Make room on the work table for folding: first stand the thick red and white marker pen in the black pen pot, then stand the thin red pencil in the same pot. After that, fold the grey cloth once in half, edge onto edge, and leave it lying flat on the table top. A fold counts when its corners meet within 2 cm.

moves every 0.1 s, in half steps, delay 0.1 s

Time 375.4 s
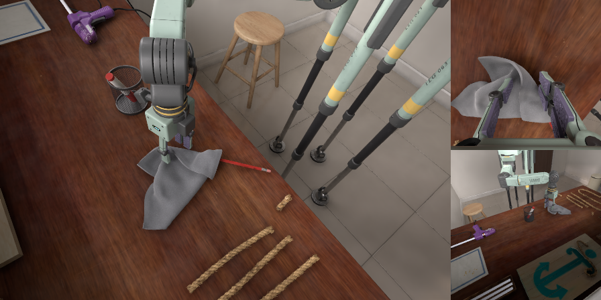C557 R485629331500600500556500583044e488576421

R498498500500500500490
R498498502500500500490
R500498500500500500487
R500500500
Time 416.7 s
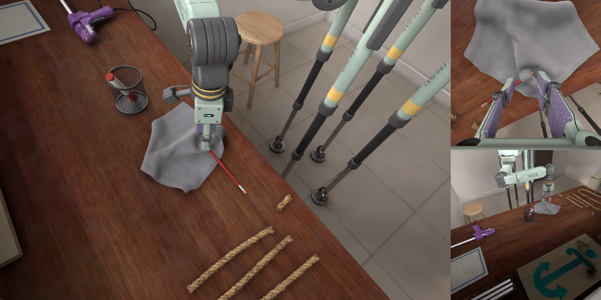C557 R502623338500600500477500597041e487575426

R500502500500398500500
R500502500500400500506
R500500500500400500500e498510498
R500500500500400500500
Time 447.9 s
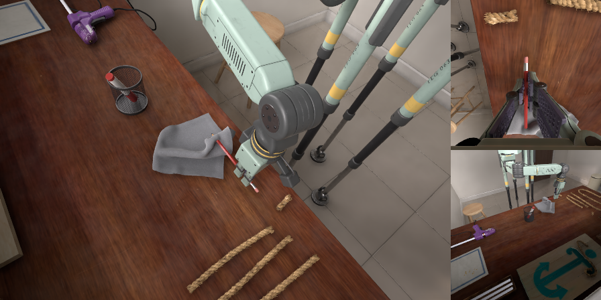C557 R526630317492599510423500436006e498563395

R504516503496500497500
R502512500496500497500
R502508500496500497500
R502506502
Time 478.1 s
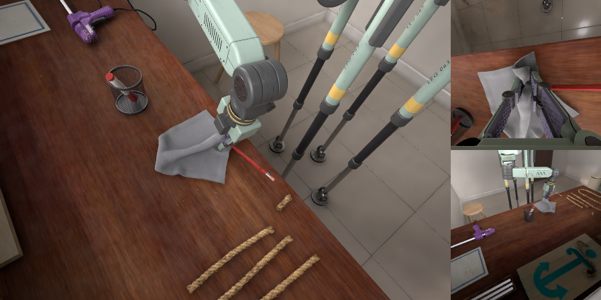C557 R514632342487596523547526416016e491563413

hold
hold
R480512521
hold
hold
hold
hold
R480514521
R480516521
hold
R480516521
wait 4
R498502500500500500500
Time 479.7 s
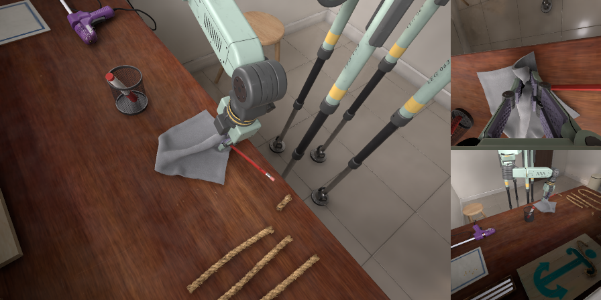C557 R514632342487596523547526416016e491563412

hold
R488506514
hold
hold
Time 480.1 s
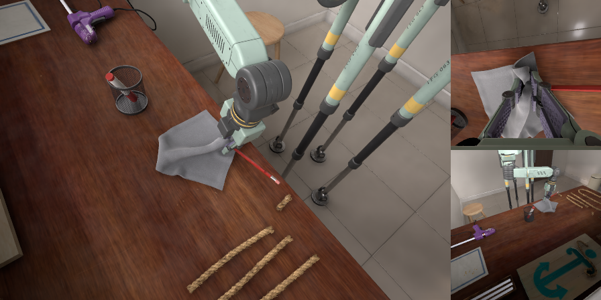C557 R516632339489597520549523416016e491563411

hold
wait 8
R480506523508504503515
R480506523508504503504
hold
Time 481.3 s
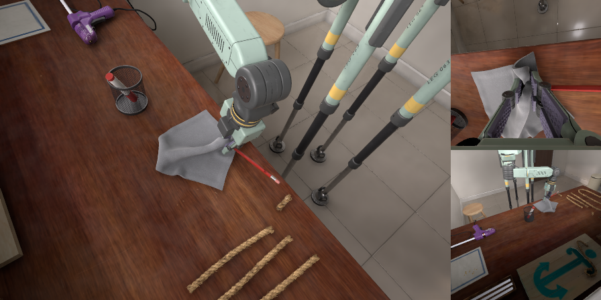C557 R515632341488597522548525416022e491563413

R497506504502502502500
R500504500502502502497
hold
R500506502500500500490
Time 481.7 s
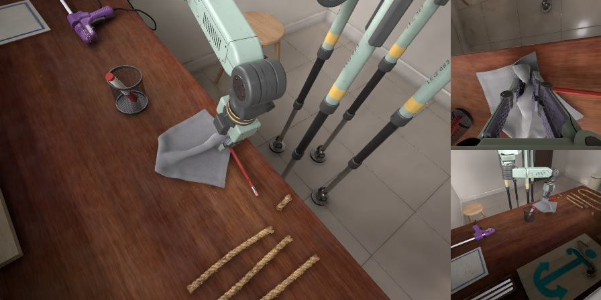C557 R514632342488597523547526415020e491563412

R500506502500500500490
R498504502
R498504502502500500505
hold
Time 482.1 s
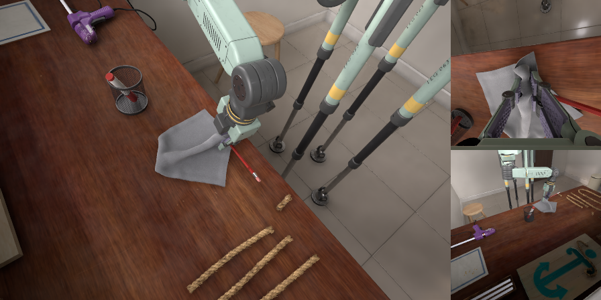C557 R514632341488597522547525415017e491563412

hold
R498504502500500500497
hold
hold
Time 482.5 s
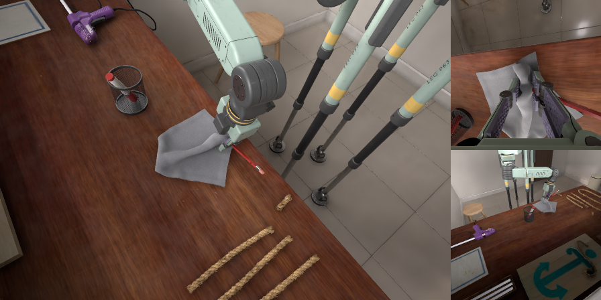C557 R514632342488597523547526416021e491563413

R500506502500500502490
R500504502500500502490
R498504502502500500491
R498504500502500500494
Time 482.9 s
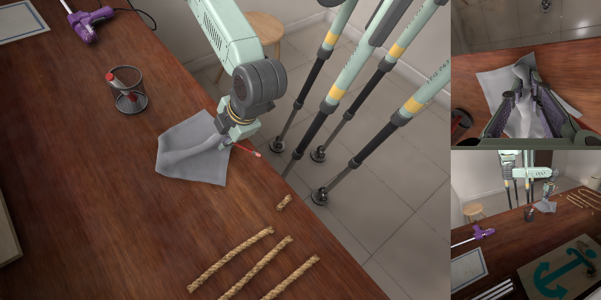C557 R514632342487597522547526416012e491563413

R500502500500500500494
R491502509502502502494
hold
hold
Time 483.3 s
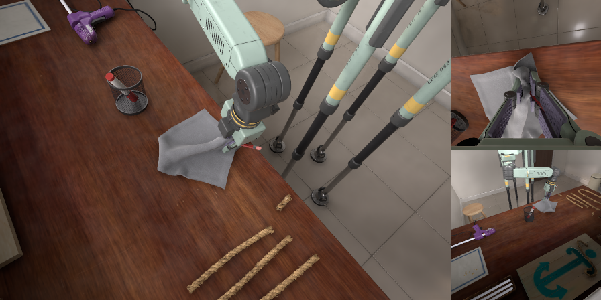C557 R517633340490597521547523415012e491564411

hold
R470506526510500512500
R462514535518502515500
R462514535522502518500e506482487
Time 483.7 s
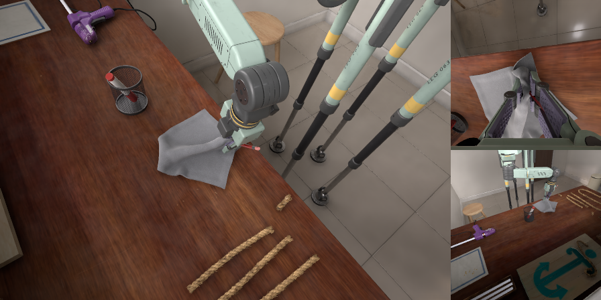C557 R517633340490597523546526415012e492563410

R465514529520502517500e509476483
R467518529e507476491
R465520529e504480503
R465524531
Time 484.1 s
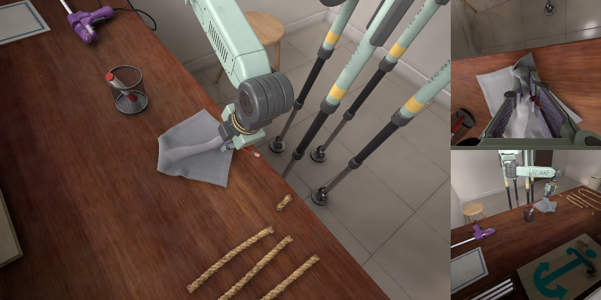C557 R516633340486594530544533416012e494559406

R465526531
R465530531
R465532531
R465536531
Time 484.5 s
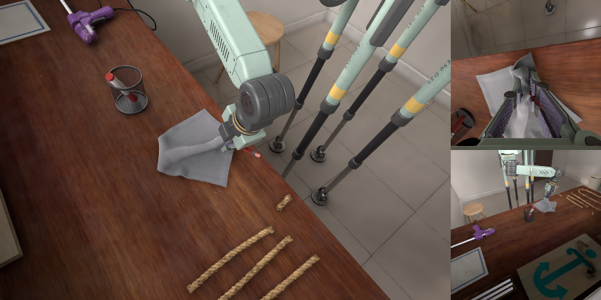C557 R517633340486594530544533416012e494559406

R463538533
R496504499500500500500
hold
R475506516
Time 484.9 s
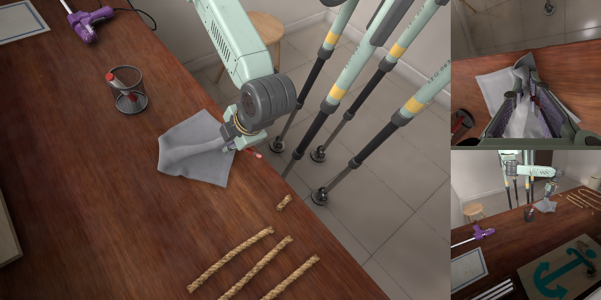C557 R521633337489595528545529416012e495559403

hold
hold
hold
R466504525
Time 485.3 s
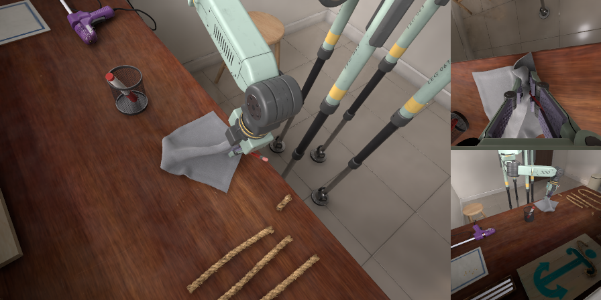C557 R521633337489596527545529416012e494559404

R466504523
R464504521
R464504523
R464504521
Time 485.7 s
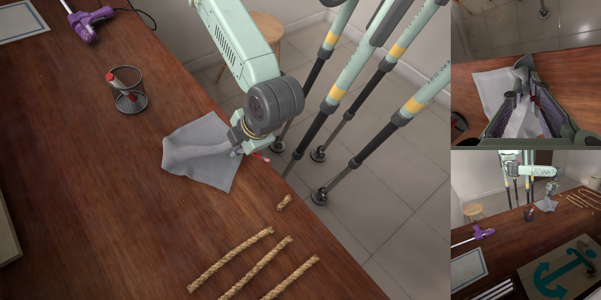C557 R522633337490595528545529416012e495559403

hold
R464504521
hold
R464504521
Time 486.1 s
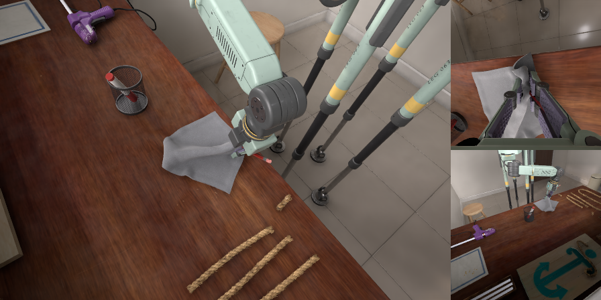C557 R523633336490595528545529416012e495560402

hold
hold
hold
hold
R498500502500500500500
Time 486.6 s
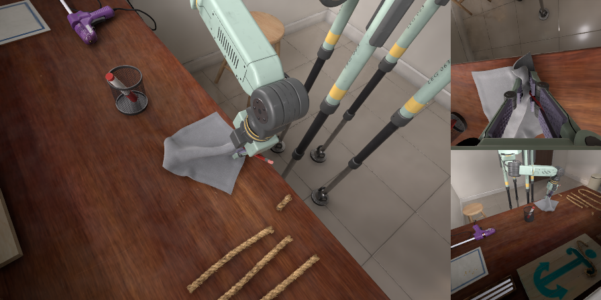C557 R523633336490595528545529416012e495560402

hold
hold
hold
hold
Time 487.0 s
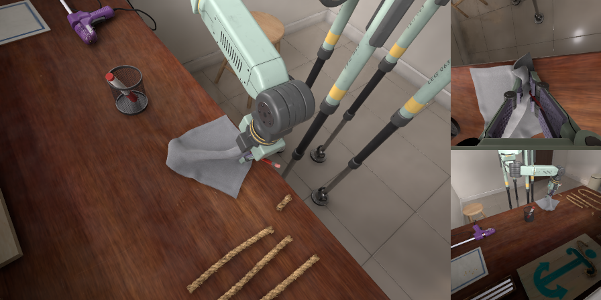C557 R527633333494596526546526415012e496561400

R466502523505500509518
hold
hold
hold
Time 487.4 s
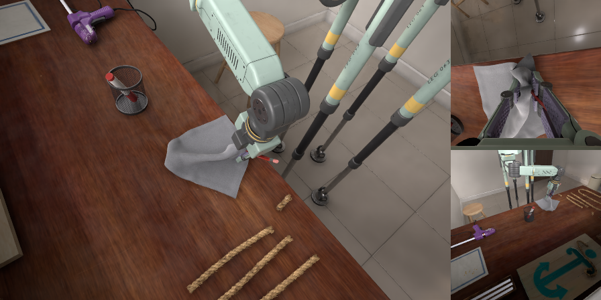C557 R523632335492596527545528415024e495560402

R498506502
hold
hold
hold
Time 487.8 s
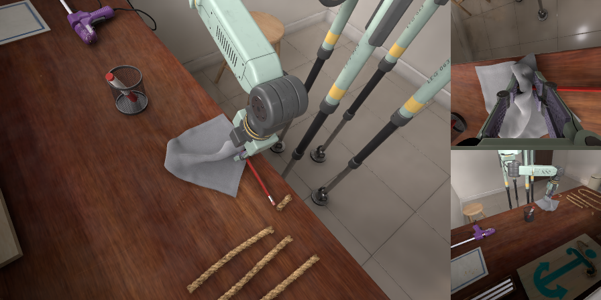C557 R523632336490596527546528416029e495560402

hold
hold
hold
hold
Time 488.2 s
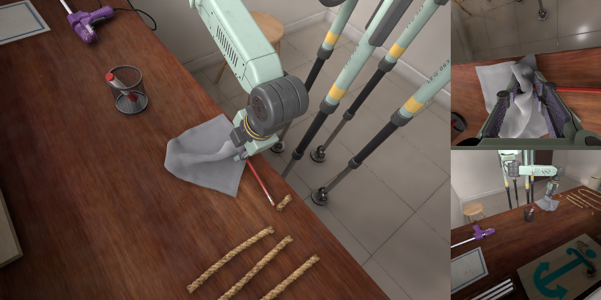C557 R523632336490596527546529416029e495560402

hold
hold
R489508506502500502500
R471510518501500506500
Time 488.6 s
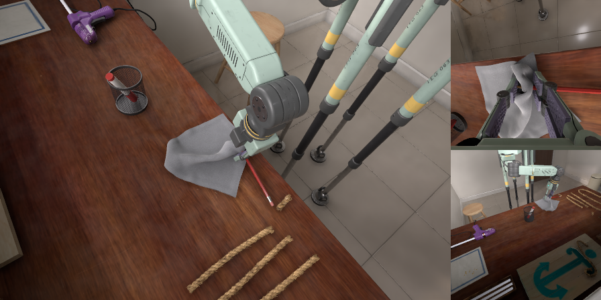C557 R523632336490596527546529416029e495560402

R464510521499500506500
R477510515495500503500
R491510507492498499500
R497508504490498496500
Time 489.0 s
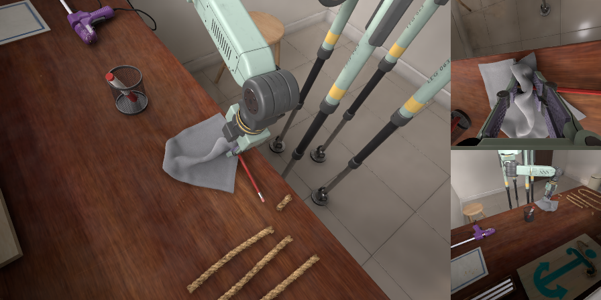C557 R519632338488596524545527415029e493559408

R497508504488498496500
R498508502486498496500
R498506502486496496500
R498504502486496496500
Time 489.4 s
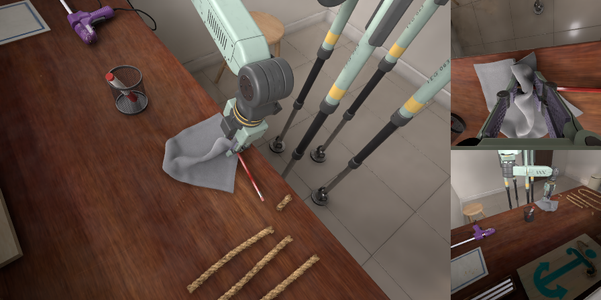C557 R518632339491598515548517414029e491560414

R500504500486498496500
R500504500488498496500
R500502500490498496500
R500502500492498497500
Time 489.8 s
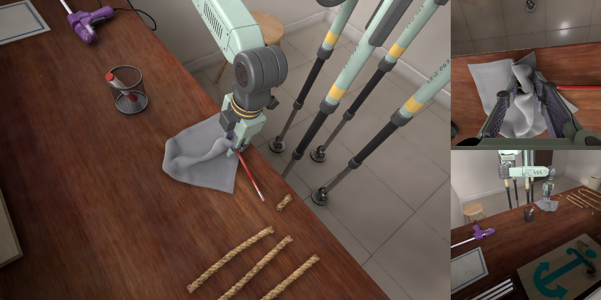C557 R518632339494600506550508414029e489562420

hold
hold
hold
hold
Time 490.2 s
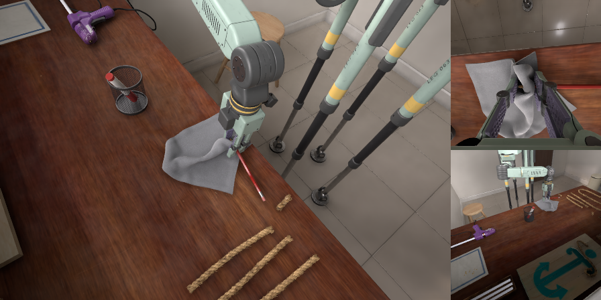C557 R518632339495600503551505414030e489562421

hold
hold
hold
R500502500496500497500
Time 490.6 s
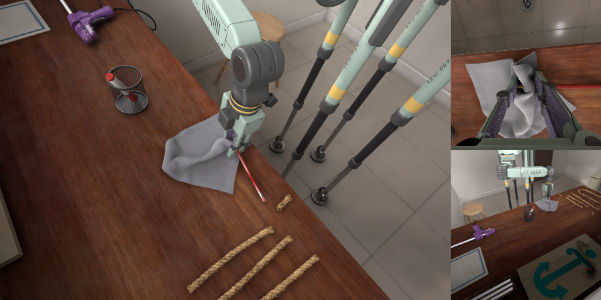C557 R518632339495600503551505414030e489562421

R498502500495500493494
R498502500493500493500
R500502500493500493500
hold
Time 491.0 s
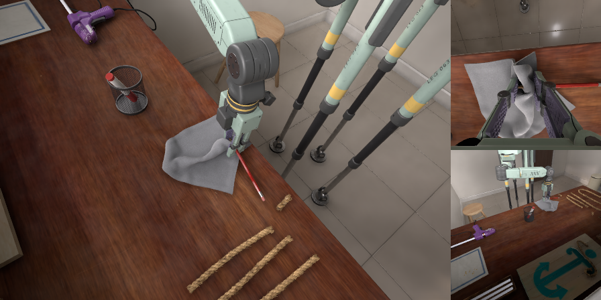C557 R518632339499600499551500414024e488564425

hold
hold
hold
hold
R500502500500500500490
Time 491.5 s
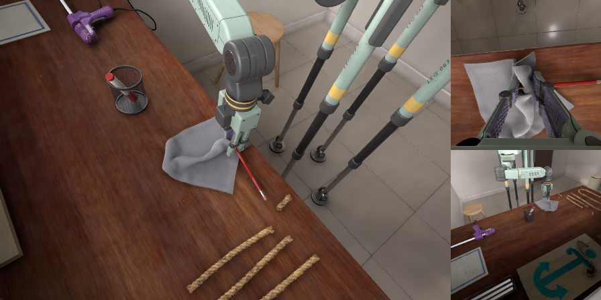C557 R518632339500600498551498414024e488564425

R500502500500500500490
hold
hold
hold
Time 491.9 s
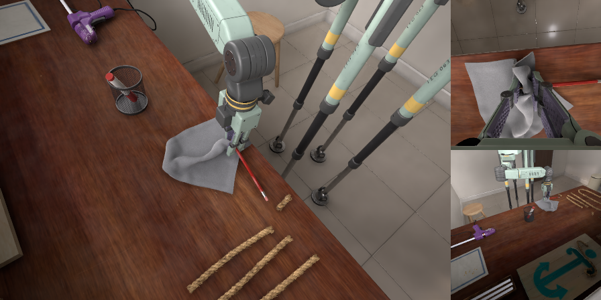C557 R519632338501600498551498414020e488564425

R493502505
hold
R493502507502500500506
hold
hold
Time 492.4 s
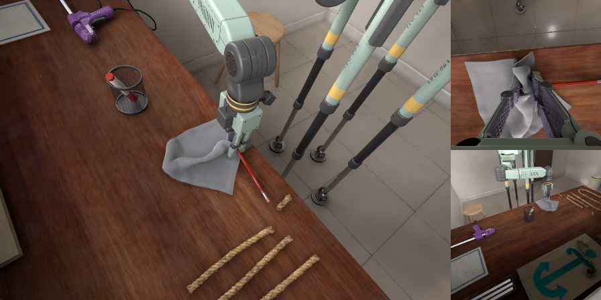C557 R519632338501600498551498414020e488565425

hold
hold
hold
hold
hold
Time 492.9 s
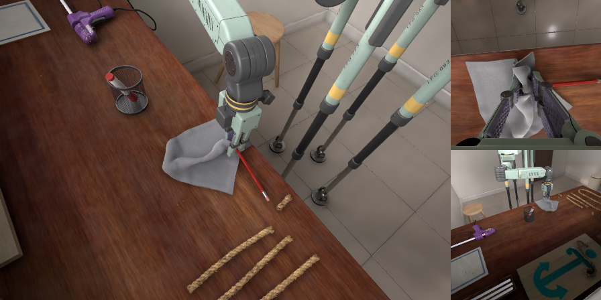C557 R519632338501600498551498414020e488565425

hold
hold
hold
hold
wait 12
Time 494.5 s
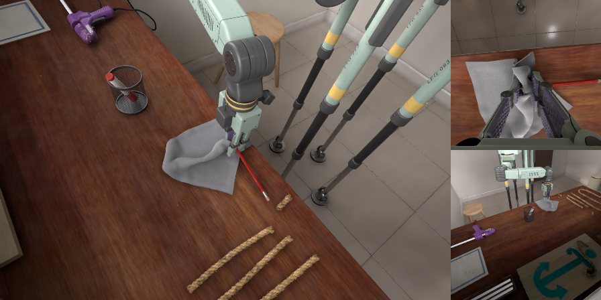C557 R519632338501600498551498414020e488565425

hold
hold
hold
hold
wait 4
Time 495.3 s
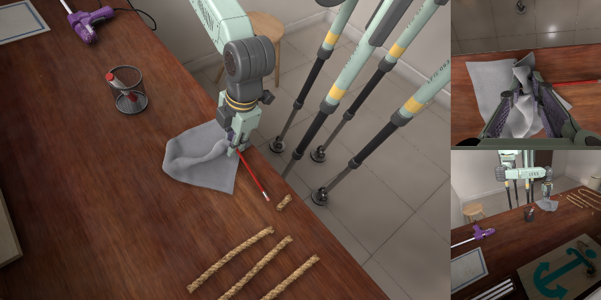C557 R519632338501600498551498414020e488565425

hold
hold
hold
hold
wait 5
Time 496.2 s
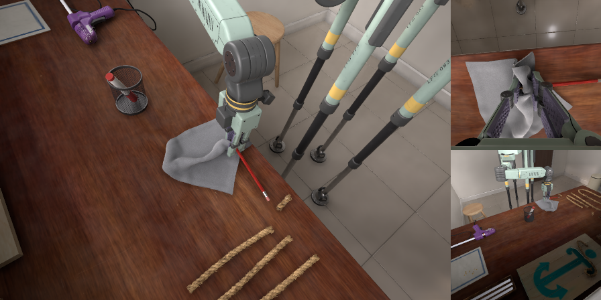C557 R519632338501600498551498414020e488565425

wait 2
R495496503500502500500
R493488503500504500500
R493478503500506500500
R492470501500506500500
R492464501500506500500
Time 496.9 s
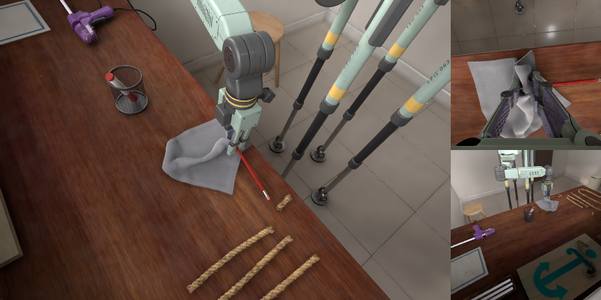C557 R518629338502600497549497413020e488563426

R491460503498508500500
R493460503498514500500
R493460503498520500500
R495460503498524500500
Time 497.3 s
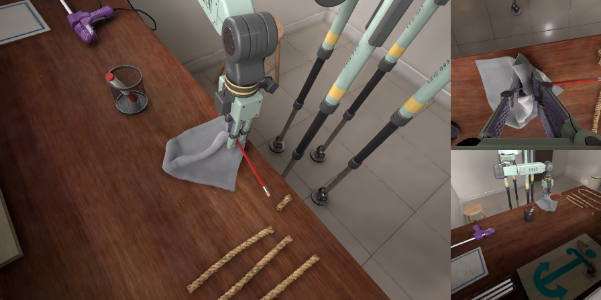C557 R518620338502600495542494410020e489559427

R495460505498526500500
R495462505498526500500
R497464506498526500500
R497462506498528500500
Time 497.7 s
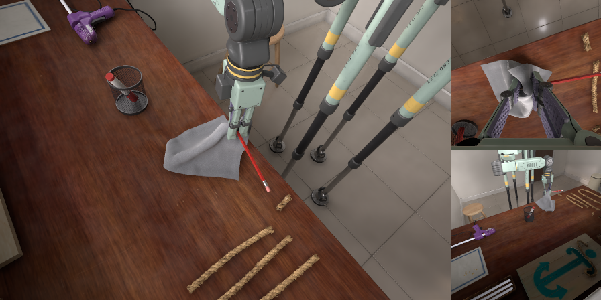C557 R518612337502600492526492404020e490554429

R495462507498528500500
R495464505496528499500
R497466506496528499500
R497464506498528500500
